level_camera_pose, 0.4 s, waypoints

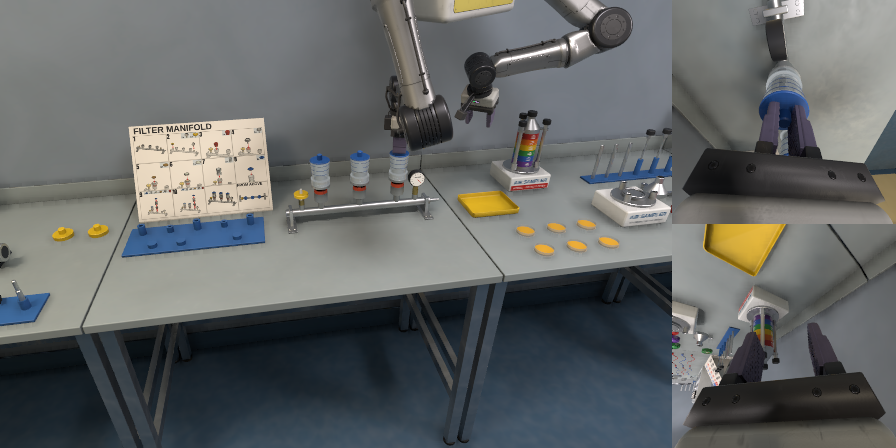R 431 445 1331, 23 91 35, -84 0 55, 53. L 182 504 1253, 0 100 0, -18 0 -98, 15. Base. Camera 732, -1 52 85, 100 1 0
R608611583523591535416500555053 L546626563500600500482500402015 B500500500

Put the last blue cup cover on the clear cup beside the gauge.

L546627563500600500482500402036
